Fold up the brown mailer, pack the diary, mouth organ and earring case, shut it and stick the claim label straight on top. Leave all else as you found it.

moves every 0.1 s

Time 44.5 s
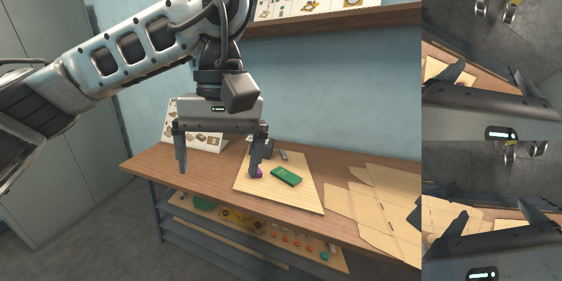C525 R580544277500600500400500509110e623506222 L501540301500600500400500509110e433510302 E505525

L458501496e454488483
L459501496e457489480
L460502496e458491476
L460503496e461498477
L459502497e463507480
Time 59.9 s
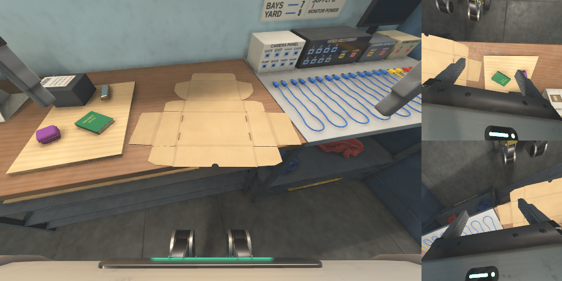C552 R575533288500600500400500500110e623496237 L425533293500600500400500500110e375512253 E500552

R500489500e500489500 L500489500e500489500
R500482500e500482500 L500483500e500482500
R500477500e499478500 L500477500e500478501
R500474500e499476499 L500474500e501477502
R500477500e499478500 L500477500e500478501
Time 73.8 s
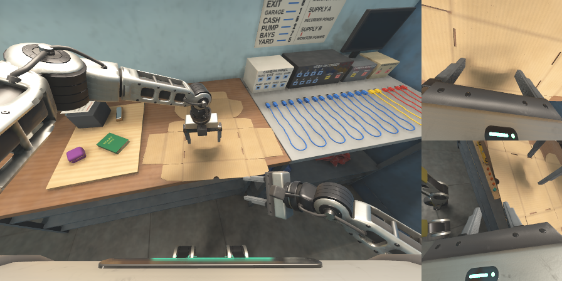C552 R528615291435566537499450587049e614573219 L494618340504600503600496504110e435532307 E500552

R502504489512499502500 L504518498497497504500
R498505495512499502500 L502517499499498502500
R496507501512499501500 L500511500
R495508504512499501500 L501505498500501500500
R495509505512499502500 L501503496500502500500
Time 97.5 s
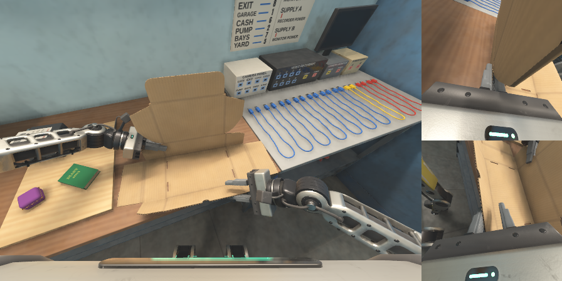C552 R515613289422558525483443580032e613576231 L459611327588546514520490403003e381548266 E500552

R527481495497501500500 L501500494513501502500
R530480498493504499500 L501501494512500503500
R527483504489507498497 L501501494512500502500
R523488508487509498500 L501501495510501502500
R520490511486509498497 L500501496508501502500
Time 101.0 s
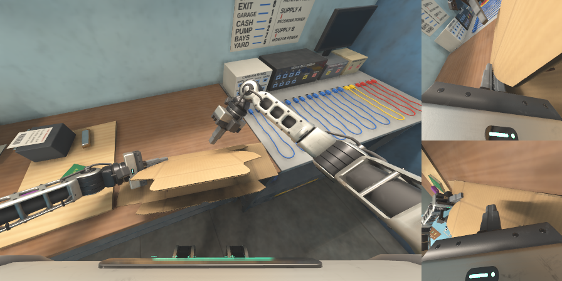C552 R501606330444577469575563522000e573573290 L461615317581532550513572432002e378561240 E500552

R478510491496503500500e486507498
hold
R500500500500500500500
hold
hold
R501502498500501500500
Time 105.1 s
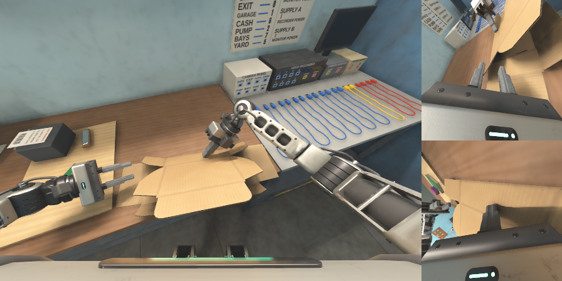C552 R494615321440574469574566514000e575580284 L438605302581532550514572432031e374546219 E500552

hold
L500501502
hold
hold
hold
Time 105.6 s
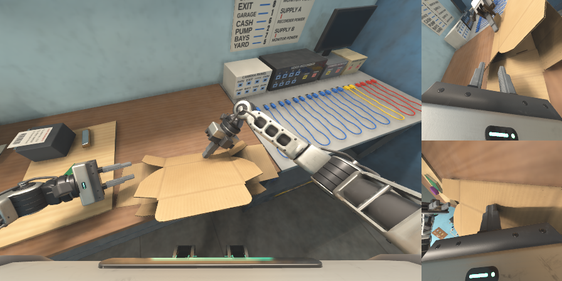C552 R494615321440574469574566514000e575580284 L438606303581532550514572432031e374546220 E500552

hold
hold
hold
hold
hold
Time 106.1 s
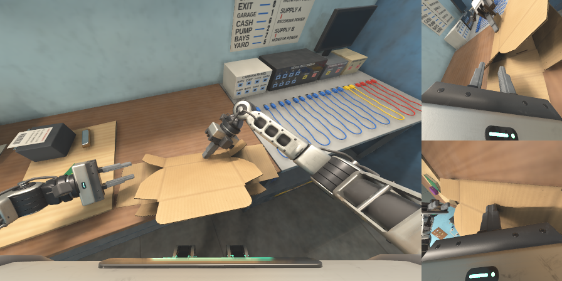C552 R494615320441574469574566514000e575580284 L438605303581532550514572432031e374546220 E500552

hold
hold
hold
hold
hold
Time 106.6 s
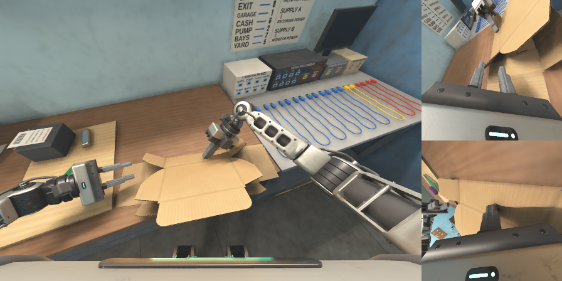C552 R494615320441574469574565514000e575580284 L438605303581532550514572432031e374546220 E500552

hold
hold
hold
hold
hold
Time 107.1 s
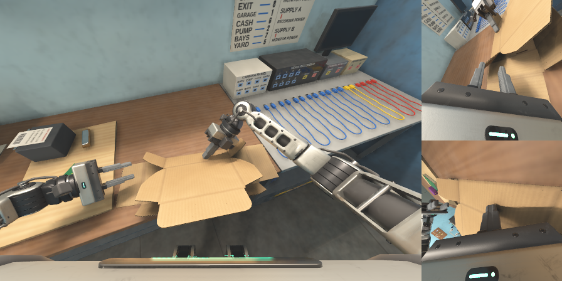C552 R494616320441574468574565514000e575580284 L438605303581532550514572432031e374546220 E500552

hold
hold
hold
hold
hold
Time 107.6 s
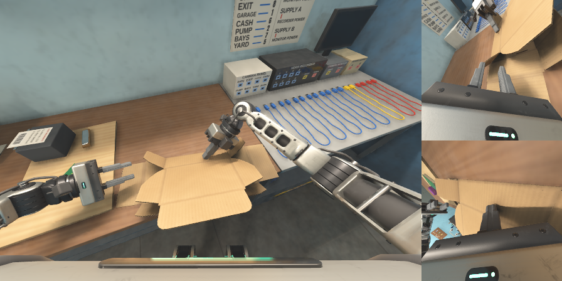C552 R494616320441574468575565514000e575580284 L438605303581532550514572432031e374546220 E500552

hold
hold
hold
hold
hold
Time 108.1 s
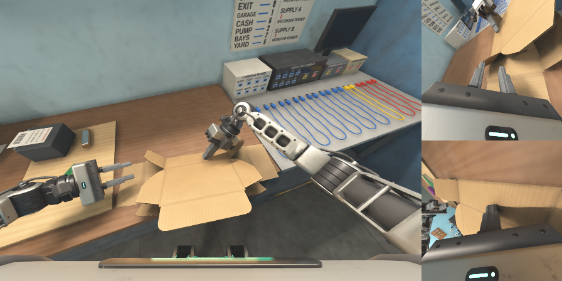C552 R494616320441574468575565514000e575580284 L438605303581532550514572432031e374546220 E500552

hold
hold
hold
hold
R501514498
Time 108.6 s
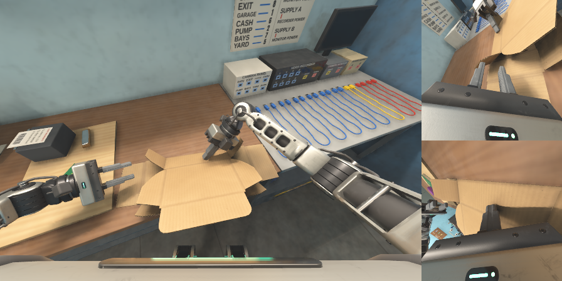C552 R494616320441575468575565514000e575580284 L438605303581532550514572432031e374546220 E500552

hold
hold
hold
hold
hold
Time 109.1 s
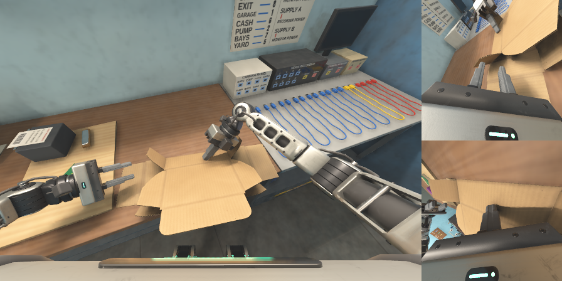C552 R494617319442575468575565514000e574580284 L438605303581532550514572432031e374546220 E500552

hold
hold
hold
hold
hold
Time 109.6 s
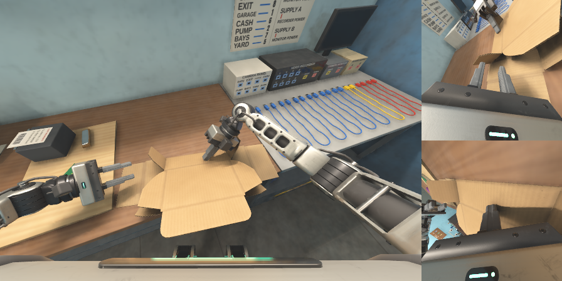C552 R495617319442575468575564514000e574580284 L438605303581532550514572432031e374546220 E500552

hold
hold
hold
hold
hold
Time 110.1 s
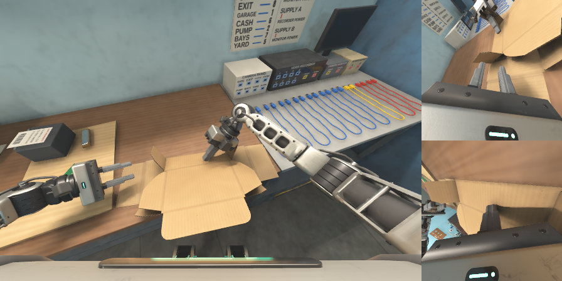C552 R495618319442575468575564514000e574580283 L438605303581532550514572432031e374546219 E500552

hold
hold
hold
hold
R501503499
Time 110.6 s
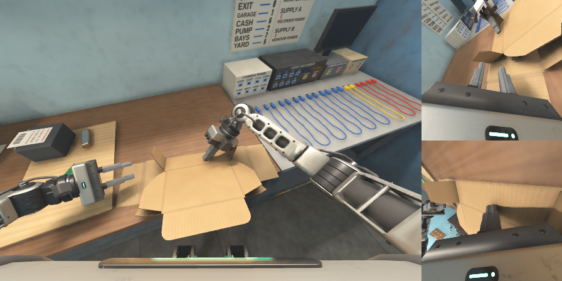C552 R495618319442575468576564515000e574580284 L438605303581532550514572432031e374546220 E500552

R501497499
R501493502 L500500501
R499491505
R498491507
R498492508
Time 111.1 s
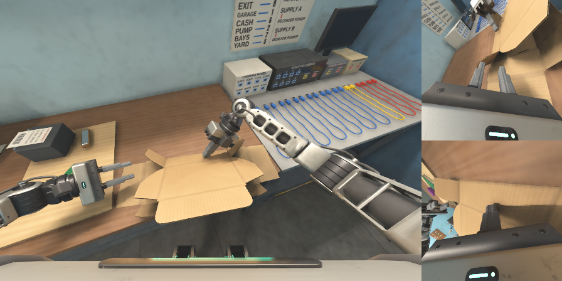C552 R494614321443576468576563515000e574579285 L438605303581532550514572432031e374546219 E500552

R499493508
R499494509499499500500
R498495510498498500500
R498496509497498499500
R498496509496497499500
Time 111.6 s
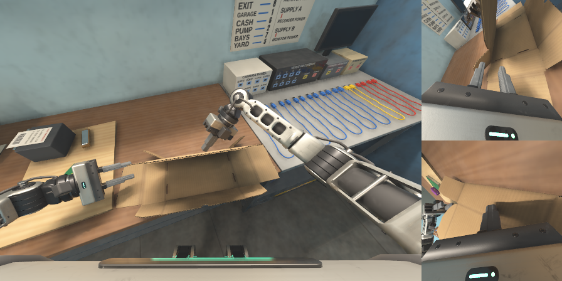C552 R494610325444575465576563514000e570575289 L438605303581532550514572432031e374546219 E500552

R498497510496497499500
R498498510497497499500
R498499509497497499500
R498499508497498500500
R499500507498498500500
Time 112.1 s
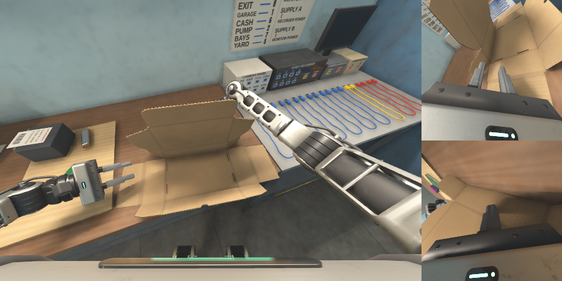C552 R493609331447573457576563514000e562570295 L438605303581532550514572432031e374546219 E500552

R499500504
hold
hold
hold
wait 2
R501497506
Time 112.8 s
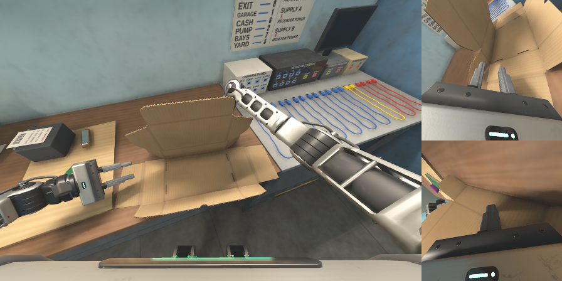C552 R492609332448573456576563515000e561568296 L438605303581532550514572432031e374546219 E500552

R501493512
R501491514
R502492513
R502492513
R502493513
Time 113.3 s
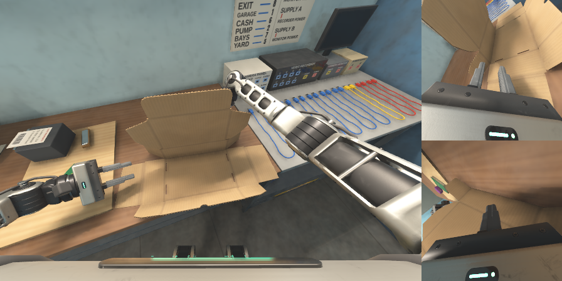C552 R493605339448573456576563515000e556562300 L438605303581532550514572432031e374546219 E500552

R500495507
R500499502
hold
hold
hold
R500500500
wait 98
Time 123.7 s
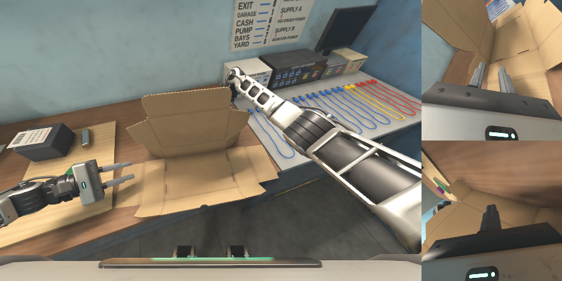C552 R494604341448573456576563515000e555560301 L438606303581532550514572432031e374546219 E500552

R519493504502498501500 L516503502500502504505e500504506
R538487507504496501500 L532505503501505508510e499506515
R545486509505496502500 L536504504501506510500e499505520
R542487508504496502500 L534504504500505510506e499504523
R538488507504496502500 L531504503501505509500e499504525
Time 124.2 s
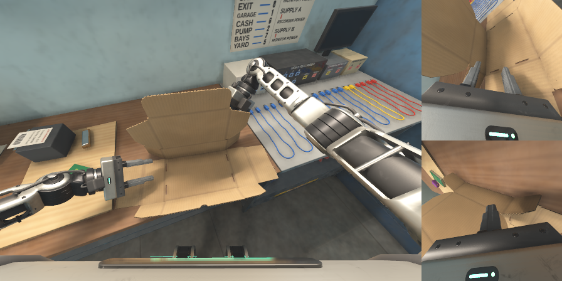C552 R513598344449575458573564524000e566558301 L454608304579543543497574432047e374550228 E500552

R535489507504496502500 L528504503501505508500e500504526
R533489506504496501500 L526503503500505509506e501504526
R532490505504496501500 L522503503500505510500e502504524
R532491504504496502500 L519503502501506510500e504507520
R531492499506494503500e527492494 L516503502501507511507
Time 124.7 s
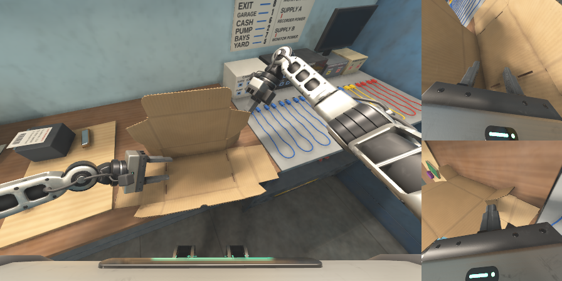C552 R532592347449576460568564536000e577555300 L467610306575556535476572435060e375552241 E500552

R529494490510491503500e538495487 L512504502501507513500
R524497482512490504500 L508504501501507515506
R516501476512489505500 L505504501501508515500
R510504474511489505500 L503504502501508515506
R508504473511489505500 L503504502501509515500
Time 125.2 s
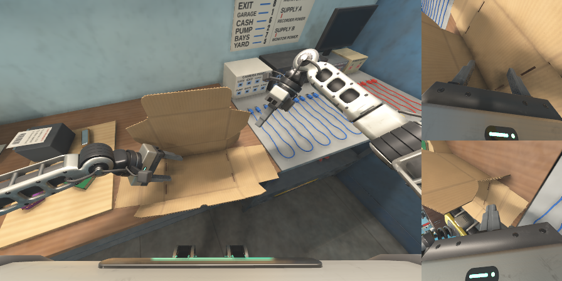C552 R542591336450580468553558562000e596557289 L471612307561575527448563442072e379560248 E500552

R509503473512489505500 L504503501501509514506
R509503473512489505500 L503503501501508514500
R508504473512489505500 L503503501501508515506
R507504473512489505500 L503503502501508515500
R508503473511489505500 L503503502501509515506
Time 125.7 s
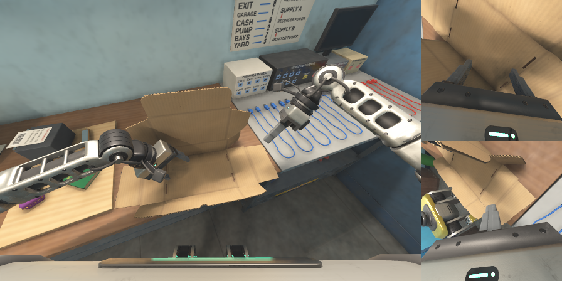C552 R546593320448582477533544584000e610559274 L472613308541589520424546454090e386566259 E500552

R508503474511489505500 L503503502501509515500
R506504473512489505500 L503503502501508515506
R502505471512489505500 L503502501501508514500
R496505468512489505500 L503502501501508514506
R490507466511489505500 L502502502501508515500
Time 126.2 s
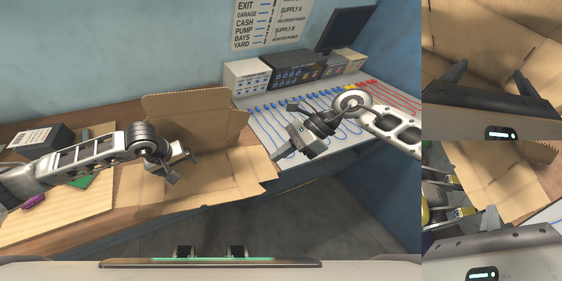C552 R547596304445582485510524596000e621556257 L474615308518597517408522468102e396570271 E500552

R484509465511490504500 L502502503501508515506
R478510465511490504500 L503501503501509515500
R473510465510491504500 L504508502501507513500
R471510466509492504500 L507519502500505509500
R470511466508492504500 L506521502500503505500
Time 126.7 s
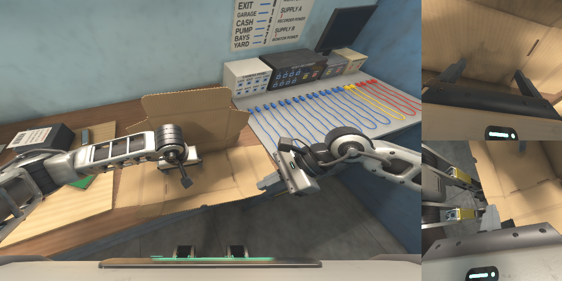C552 R535601286441580491493507600000e624554248 L476619310498599517402501481108e408572281 E500552

R469511466508492504500 L503515501
R468514470508493503500 L501509500
R468520478506495502500 L500505500
R468527486 L499506499
R468532492501499500500
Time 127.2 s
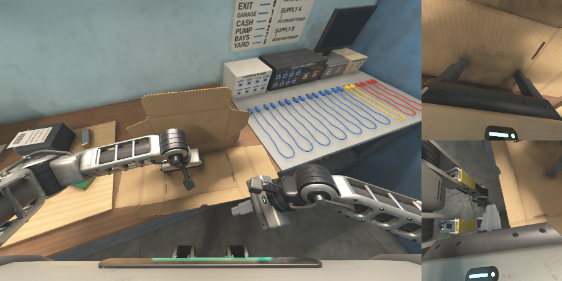C552 R515613272438578493482494598000e617569247 L477623310497598518402500482107e409573281 E500552

R475525500
R488511509
R496499513
R498492511
R499489509
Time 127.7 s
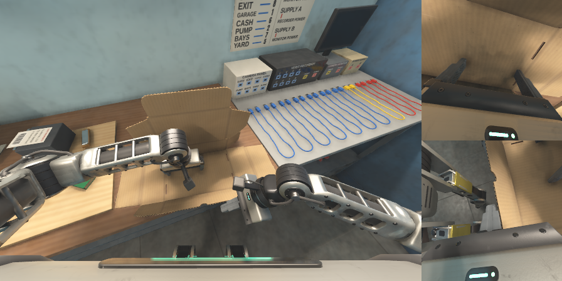C552 R510616276438578494482494598000e609577250 L477623310497598518402500481107e409573281 E500552

R499489510
R498490511
R498491511
R498492511
R498493512
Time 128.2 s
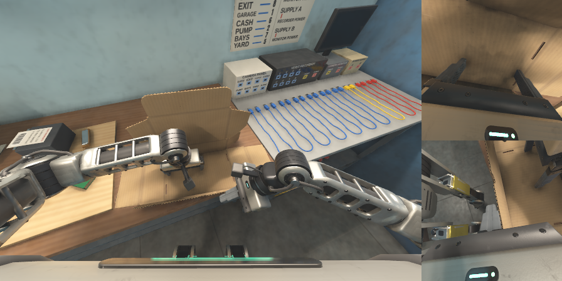C552 R509611281438578494482494598000e608577255 L477623310497598518402500481107e409573281 E500552

R498495513
R498496513
R498496512
R498497513
R497498513
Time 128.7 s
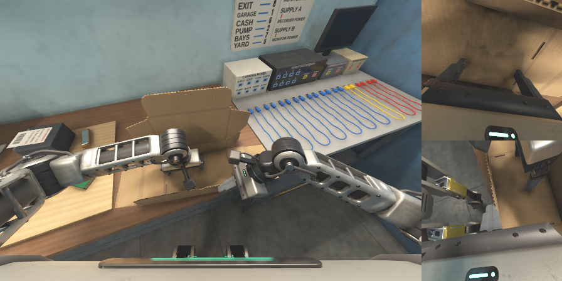C552 R508609288438578493482494598000e605578260 L477623310497598518402500481107e409573281 E500552

R497499514
R497499513500500501500
R497500512
R497501512
R497501512
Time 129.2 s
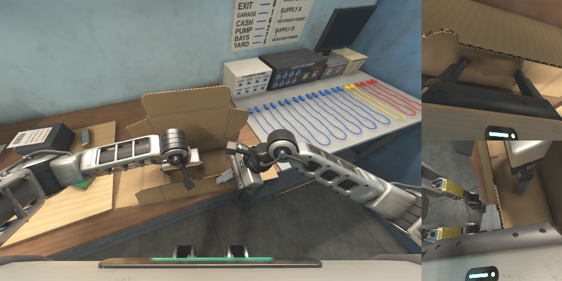C552 R507609294438578493482495598000e603578263 L477623311497598518402500481108e409573281 E500552

R497502512
R498502512
R498503511
R498504510
R499505509
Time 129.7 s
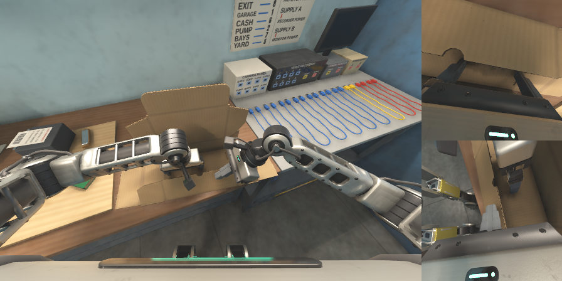C552 R506611298438578493481495598000e600579266 L477623311497598518402500481107e409573281 E500552

R499505508
R499505508
R499504507
R500504506
hold
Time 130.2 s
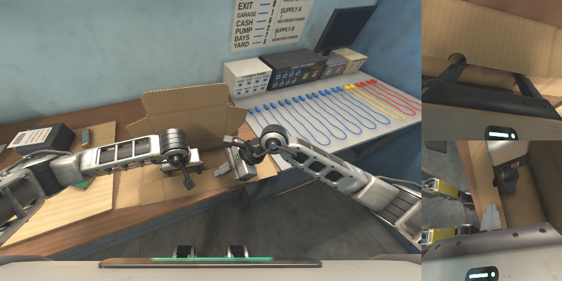C552 R505612301438578492481495598000e599579267 L477623311497598518402500481108e409573281 E500552

hold
R500502503
hold
hold
hold
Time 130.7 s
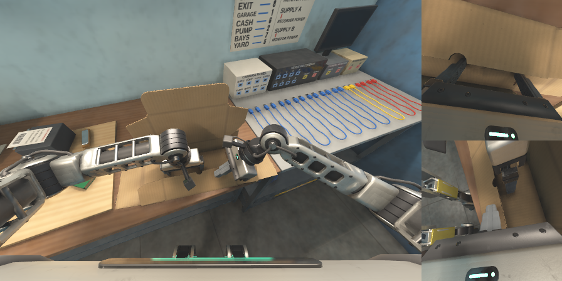C552 R505612301438578492481495598000e599579267 L477623311496598518402500481108e409573281 E500552

R500502505
R500503507501499499500
hold
R500502504 L500507498
hold
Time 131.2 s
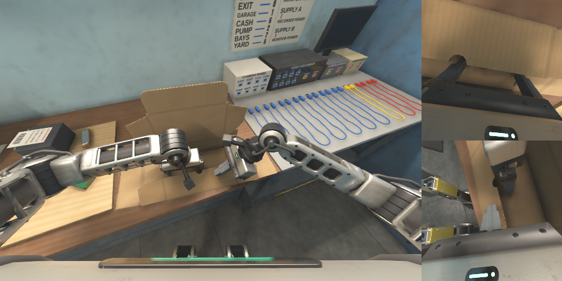C552 R505613302438578492480494598000e599579268 L477623311496598518402500481108e409573281 E500552

hold
hold
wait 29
R501499499
R502496495
R503494492500500500500
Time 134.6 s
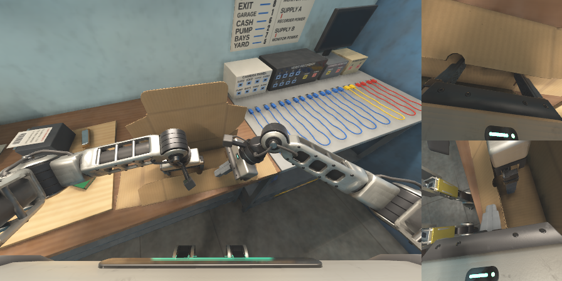C552 R506611300438578492480494598000e599579267 L477623311496598518402500481108e409573281 E500552

R503494490
R503496488
R503497487
R503498486
R503499485
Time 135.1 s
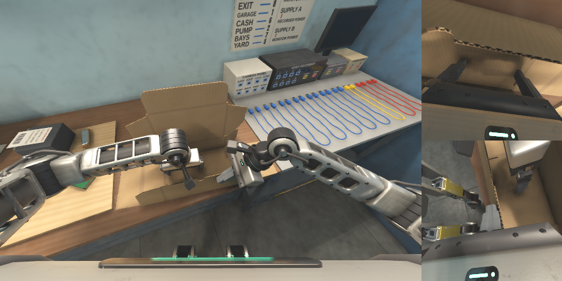C552 R507608293438578492480494598000e603578264 L477623311496598518402500481108e409573281 E500552

R503501484
R503503483
R503504482
R504505482
R504507484
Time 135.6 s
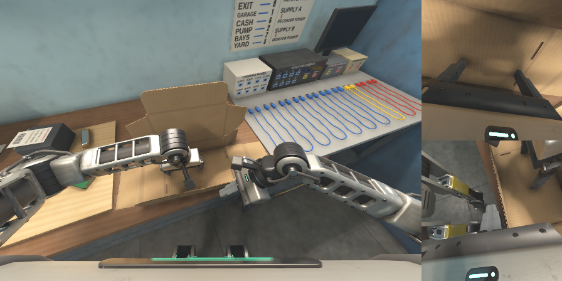C552 R509610283438578492480494598000e607577258 L477623311496598518402500481108e409573281 E500552

R503507487
R501504493
R500502498
hold
hold
R516488506
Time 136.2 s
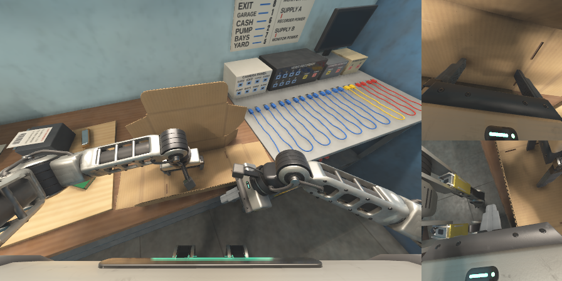C552 R510612281438578492480494598000e608577255 L477623311496598518402500481108e409573281 E500552

R531476512
R537474515
R536477517499500501500
R537483521499500502500
R537490525499501503500
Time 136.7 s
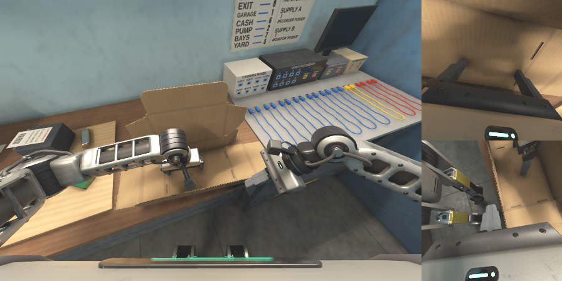C552 R529600289437577492480494598000e621559251 L477623311496598518402500481108e409573281 E500552

R536498529498501504500
R533504532498501504500
R528507535498501504500
R523508538498501505500
R513508542498500504500
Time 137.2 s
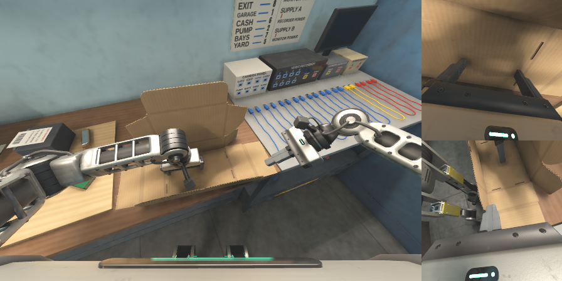C552 R546601307431571490483496598000e622558252 L477623311496598518402500481108e409573281 E500552

R503509544498500504500
R492510545498501503500
R485511544498501502500
R481510543499501502500
R480510542499501502500
